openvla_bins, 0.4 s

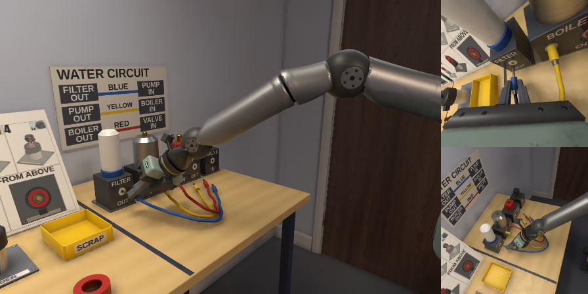R -222 124 799, -74 60 30, 57 32 75, 13. Camera 386, 0 -97 -26

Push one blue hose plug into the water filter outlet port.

122 128 132 128 128 128 1
